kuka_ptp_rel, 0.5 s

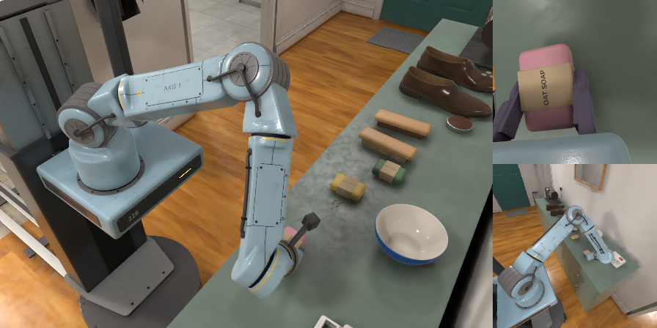R joints -24 63 -46 106 54 109 -14, 560 83 856, 0 75 -66, 100 -1 0, 51. Torso joints 531. Base. Camera 750 -361 1555, -43 59 -69, 80 59 0

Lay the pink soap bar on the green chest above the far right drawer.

PTP_REL {A1 -0.08, A2 1.82, A3 0.86, A4 -0.66, A5 1.91, A6 -0.70, A7 -0.20}
GRIP(42.0)
